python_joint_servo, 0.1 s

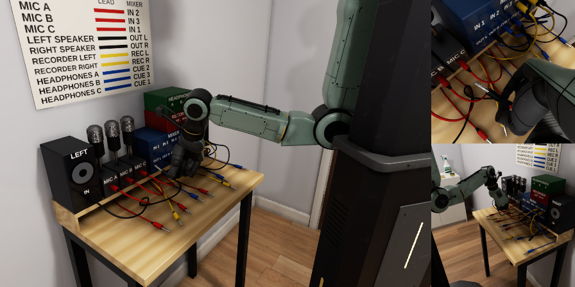R joints -66 -4 106 -11 -90 105, 272 391 104, -25 48 -84, 76 -45 -48, 0, tips 22 46 128, 25 65 131, 8 54 76, -14 52 68. Torso joints 789. Base. Camera -464 469 539, 88 -25 -39, -27 -96 2
arm.servo_j([-1.150, -0.069, 1.851, -0.190, -1.563, 1.825])
arm.gripper.move(0.000)
arm.move_thumb(0.022, 0.046, 0.128)
arm.move_index(0.025, 0.065, 0.131)
arm.move_middle(0.008, 0.054, 0.076)
arm.move_ring(-0.014, 0.052, 0.068)
torso.move(0.789)
base.move(0.000, 0.000, 0.000)

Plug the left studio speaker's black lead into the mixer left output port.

arm.servo_j([-1.097, -0.060, 1.791, -0.235, -1.505, 2.047])
arm.gripper.move(0.001)
arm.move_thumb(0.023, 0.055, 0.124)
arm.move_index(0.027, 0.056, 0.126)
